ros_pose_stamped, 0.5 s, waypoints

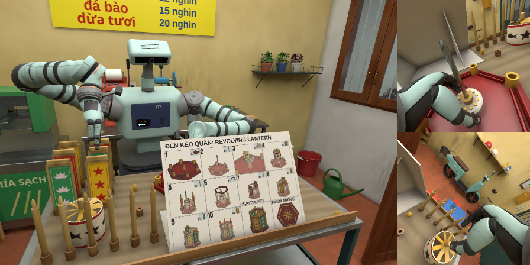R 549 -239 268, 0 -1 -100, 100 -8 0, 21, tips 13 16 104, 13 63 105, 5 36 62. L 425 55 43, -1 -45 -89, -100 0 1, 54, tips 12 -6 105, 18 -73 105, 3 -72 105. Base. Camera 1193 -221 510, -87 37 -33, 39 92 3
right_pose: {position: {x: 0.5489, y: -0.2386, z: 0.2677}, orientation: {x: 0.736, y: 0.676, z: -0.002, w: 0.002}}
right_gripper: {position: 0.0213}
right_thumb: {thumb_x: 0.0125, thumb_y: 0.0157, thumb_z: 0.1044}
right_index: {index_x: 0.0126, index_y: 0.0628, index_z: 0.1053}
right_middle: {middle_x: 0.0054, middle_y: 0.0364, middle_z: 0.0620}
left_pose: {position: {x: 0.4248, y: 0.0550, z: 0.0428}, orientation: {x: 0.689, y: -0.687, z: 0.161, w: 0.166}}
left_gripper: {position: 0.0543}
left_thumb: {thumb_x: 0.0123, thumb_y: -0.0060, thumb_z: 0.1045}
left_index: {index_x: 0.0180, index_y: -0.0733, index_z: 0.1053}
left_middle: {middle_x: 0.0027, middle_y: -0.0725, middle_z: 0.1052}
base: {forward: 0.0000, left: 0.0000, turn_left: 0.000}

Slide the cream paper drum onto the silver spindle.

right_pose: {position: {x: 0.5488, y: -0.2384, z: 0.2678}, orientation: {x: 0.736, y: 0.677, z: -0.002, w: 0.003}}
right_gripper: {position: 0.0216}
right_thumb: {thumb_x: 0.0127, thumb_y: 0.0156, thumb_z: 0.1044}
right_index: {index_x: 0.0125, index_y: 0.0627, index_z: 0.1052}
right_middle: {middle_x: 0.0054, middle_y: 0.0364, middle_z: 0.0622}
left_pose: {position: {x: 0.4248, y: 0.0549, z: 0.0427}, orientation: {x: 0.689, y: -0.687, z: 0.161, w: 0.166}}
left_gripper: {position: 0.0715}
left_thumb: {thumb_x: 0.0123, thumb_y: 0.0024, thumb_z: 0.1046}
left_index: {index_x: 0.0180, index_y: -0.0813, index_z: 0.1053}
left_middle: {middle_x: 0.0037, middle_y: -0.0811, middle_z: 0.1053}
base: {forward: 0.0000, left: -0.0001, turn_left: 0.000}
